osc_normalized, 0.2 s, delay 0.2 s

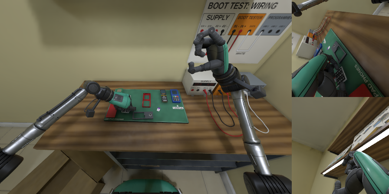R 455 -130 337, -1 100 1, 27 -1 96, 28, tips 16 17 107, 16 77 108, 6 43 74, -10 40 66, -21 39 60. L 488 109 11, 27 -3 -96, 11 99 0, 22, tips 16 -20 107, 17 -72 107, 6 -44 69, -10 -41 61, -22 -40 55. Base. Head 0 36. Camera 162 0 454, 70 0 -72, 0 -100 0

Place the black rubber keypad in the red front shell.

[-0.004, 0.048, 0.005, 0.000, 0.000, 0.000, 0.41, 0.000, 0.000, 0.000, 0.000, 0.000, 0.000, 0.000, 0.000, 0.000, 0.000, 0.000, 0.000, 0.000, 0.000, 0.000, -0.005, -0.001, 0.067, 0.000, 0.000, 0.000, 0.61, -0.001, -0.010, -0.004, 0.000, 0.000, 0.000, 0.000, 0.000, 0.000, 0.000, 0.000, 0.000, 0.000, 0.000, 0.000, 0.000, 0.000, 0.000, 0.000, 0.000]
